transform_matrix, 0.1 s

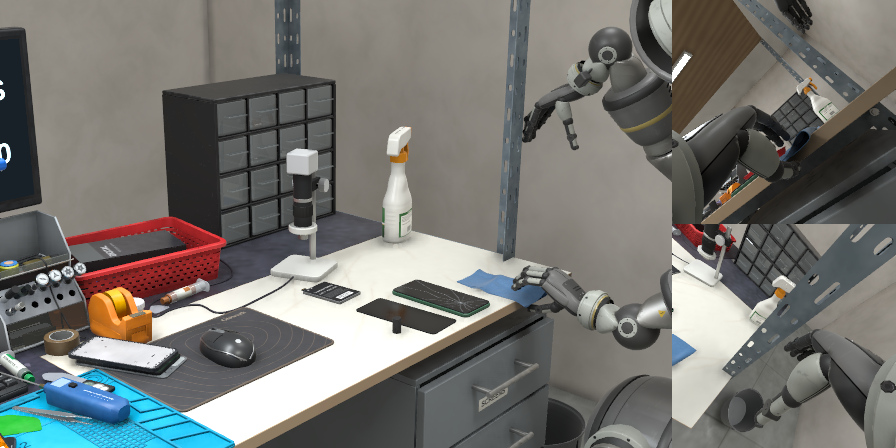R 431 -26 982, 0 0 -100, 100 0 0, 81, tips 13 -10 103, 18 89 104, 3 90 105, -11 90 102, -24 88 86. L 347 161 753, 86 0 -51, -51 0 -86, 30, tips 13 -18 104, 18 -61 105, 4 -61 105, -10 -61 102, -23 -63 92. Camera -411 1478 1344, 65 -70 -30, -74 -68 0
right matrix: 0.002 1.000 0.000 0.431 1.000 -0.002 -0.002 -0.026 -0.002 0.000 -1.000 0.982; gripper: 0.081; thumb: 0.013 -0.010 0.103; index: 0.018 0.089 0.104; middle: 0.003 0.090 0.105; ring: -0.011 0.090 0.102; little: -0.024 0.088 0.086
left matrix: 0.004 -0.505 0.863 0.347 -1.000 -0.002 0.004 0.161 -0.001 -0.863 -0.505 0.753; gripper: 0.030; thumb: 0.013 -0.018 0.104; index: 0.018 -0.061 0.105; middle: 0.004 -0.061 0.105; ring: -0.010 -0.061 0.102; little: -0.023 -0.063 0.092

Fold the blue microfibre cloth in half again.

left matrix: 0.004 -0.506 0.863 0.350 -1.000 -0.002 0.003 0.161 0.000 -0.863 -0.506 0.754; gripper: 0.024; thumb: 0.013 -0.020 0.104; index: 0.018 -0.059 0.105; middle: 0.004 -0.058 0.105; ring: -0.010 -0.058 0.102; little: -0.023 -0.060 0.092
